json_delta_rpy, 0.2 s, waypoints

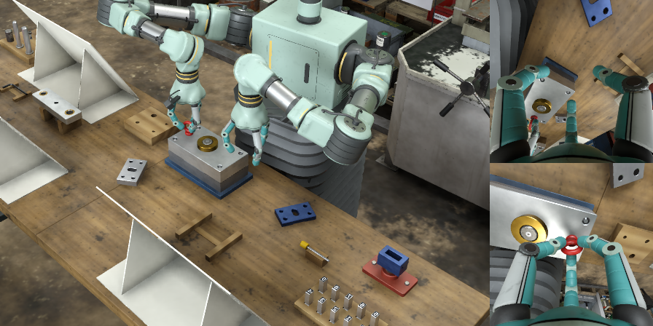R 346 -180 125, 3 0 -100, -41 -91 -1, 21, tips 0 -18 147, 17 10 147, -15 9 147. L 384 51 164, 0 0 -100, 57 82 0, 76, tips 0 46 147, 40 -23 147, -40 -23 147. Camera 1532 830 1243, -64 -44 -63, -57 82 1

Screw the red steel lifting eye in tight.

{"right": {"position": {"x": -1.9, "y": -0.2, "z": -0.1}, "rotation": {"roll": 0.7, "pitch": 0.2, "yaw": -32.5}, "grip": 0.14, "thumb": {"thumb_x": 0.0, "thumb_y": 0.3, "thumb_z": 0.0}, "index": {"index_x": -5.2, "index_y": 2.4, "index_z": -0.9}, "middle": {"middle_x": -0.3, "middle_y": 0.2, "middle_z": 0.1}}, "left": {"position": {"x": -0.6, "y": 0.2, "z": 0.0}, "rotation": {"roll": -0.1, "pitch": 0.3, "yaw": 0.0}, "thumb": {"thumb_x": 0.0, "thumb_y": -0.5, "thumb_z": 0.0}, "index": {"index_x": 0.4, "index_y": -0.6, "index_z": -0.2}, "middle": {"middle_x": -0.3, "middle_y": -0.2, "middle_z": -0.1}}}
